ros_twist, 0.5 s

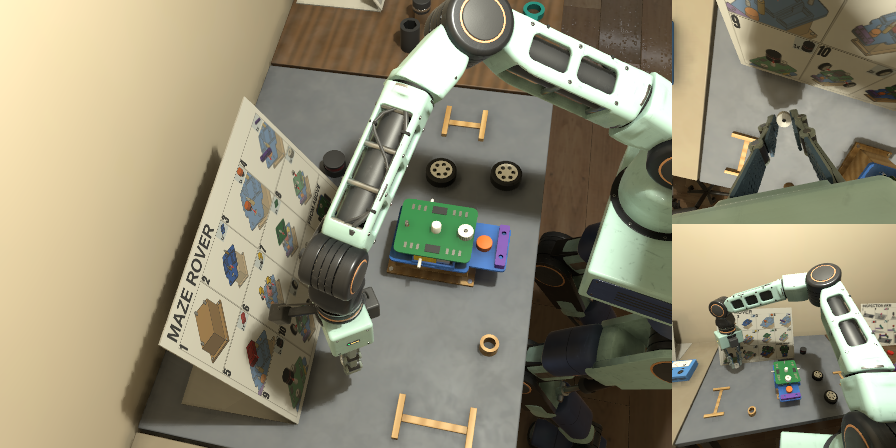R 388 403 73, 1 1 -100, 71 -71 0, 24. Base. Camera 148 757 1140, 28 -44 -85, -90 -42 -8

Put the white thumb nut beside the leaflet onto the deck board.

twist: {linear: {x: -0.012, y: -0.055, z: 0.100}, angular: {x: 0.00, y: 0.00, z: 0.69}}
gripper: {position: 0.020}
cmd_vel: {linear: {x: 0.000, y: 0.000}, angular: {z: 0.000}}
